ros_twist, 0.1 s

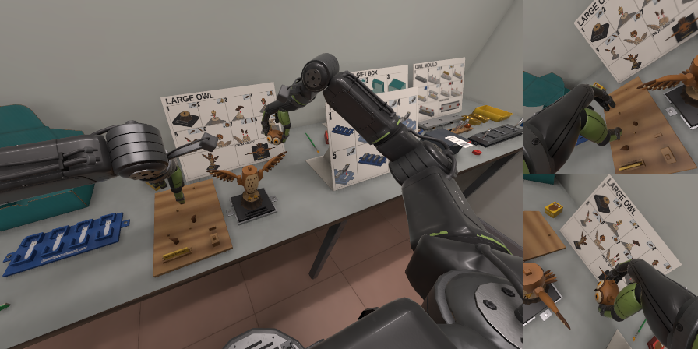R 570 -267 191, 0 1 -100, 92 39 0, 47, tips 15 15 124, 24 76 126, 6 77 125, -10 42 56, -22 42 51. L 472 41 153, 0 -1 -100, -100 -9 0, 41, tips 15 -19 124, 24 -75 125, 6 -75 125, -10 -40 66, -21 -39 60. Base. Camera 100 -32 504, 68 -27 -68, -37 -93 0

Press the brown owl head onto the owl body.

right_twist: {linear: {x: -0.069, y: 0.089, z: 0.056}, angular: {x: 0.00, y: 0.02, z: 0.66}}
right_gripper: {position: 0.032}
right_thumb: {thumb_x: 0.000, thumb_y: 0.000, thumb_z: 0.000}
right_index: {index_x: 0.000, index_y: 0.000, index_z: 0.000}
right_middle: {middle_x: 0.000, middle_y: 0.000, middle_z: 0.000}
right_ring: {ring_x: 0.000, ring_y: 0.000, ring_z: 0.000}
right_little: {little_x: 0.000, little_y: 0.000, little_z: 0.000}
left_twist: {linear: {x: 0.000, y: 0.000, z: 0.000}, angular: {x: 0.00, y: 0.00, z: 0.00}}
left_gripper: {position: 0.042}
left_thumb: {thumb_x: 0.000, thumb_y: 0.000, thumb_z: 0.000}
left_index: {index_x: 0.000, index_y: 0.000, index_z: 0.000}
left_middle: {middle_x: 0.000, middle_y: 0.000, middle_z: 0.000}
left_ring: {ring_x: 0.000, ring_y: 0.000, ring_z: 0.000}
left_little: {little_x: 0.000, little_y: 0.000, little_z: 0.000}
cmd_vel: {linear: {x: 0.000, y: 0.000}, angular: {z: 0.00}}
